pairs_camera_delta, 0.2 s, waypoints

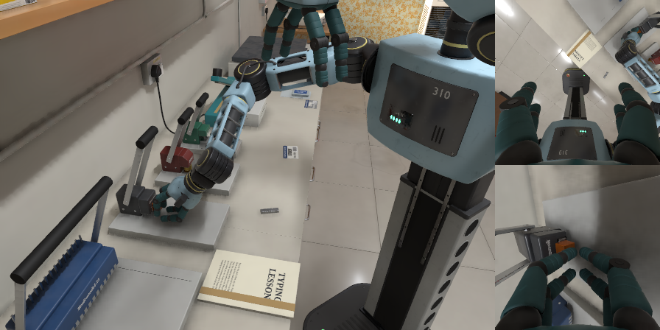R -219 120 960, -65 54 54, 73 64 24, 2, tips 19 -8 130, 19 10 131, -19 10 131, -19 -10 131. L 82 -156 549, 0 83 56, -54 -47 70, 112, tips 19 66 131, 19 -66 131, -19 -66 131, -19 66 131. Camera 690, 0 -83 -56

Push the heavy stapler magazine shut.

R: position x=+10 y=-10 z=-10 rotation rx=+0.0 ry=+0.3 rz=-0.5 grip=+4 thumb thumb_x=+0 thumb_y=-4 thumb_z=+2 index index_x=+0 index_y=+0 index_z=+0 middle middle_x=+0 middle_y=+0 middle_z=+0 ring ring_x=+0 ring_y=+0 ring_z=+0 | L: position x=-1 y=+0 z=+0
